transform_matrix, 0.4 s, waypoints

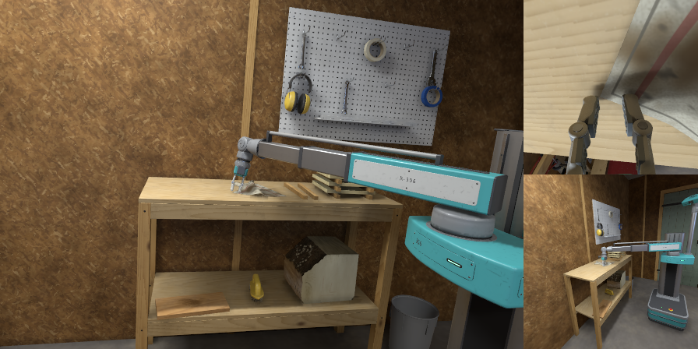R 523 -749 897, 21 6 -98, -97 15 -19, 21. Camera 760 760 1242, -22 -96 -17, -97 21 8
matrix: -0.139 -0.969 0.206 0.523 -0.986 0.154 0.063 -0.749 -0.093 -0.194 -0.977 0.897; gripper: 0.021

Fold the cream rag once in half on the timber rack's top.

matrix: -0.148 -0.989 0.000 0.526 -0.989 0.148 -0.005 -0.748 0.005 -0.001 -1.000 0.892
